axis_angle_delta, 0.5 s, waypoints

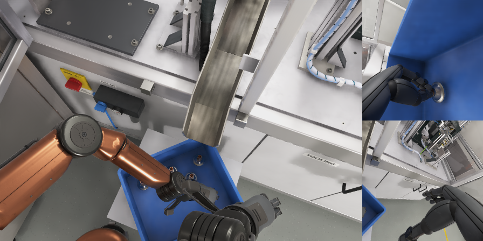R 555 50 1068, 0 0 -100, 100 0 0, 81, tips 13 -10 103, 18 89 104, 3 90 105, -11 90 102. L 561 144 667, 22 21 -95, -71 70 -1, 1, tips 13 -33 104, 19 -42 104, 6 -51 106, -8 -36 47. Camera 407 60 1650, 18 35 -92, 91 -41 2

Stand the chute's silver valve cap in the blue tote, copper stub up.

right position: 0.0 0.0 0.0
left position: 0.0 0.0 -0.8; gripper: 0.0; thumb: -0.1 -0.8 -0.3; index: 0.0 0.1 -0.1; middle: -0.1 0.8 -0.4; ring: 0.0 0.0 0.0
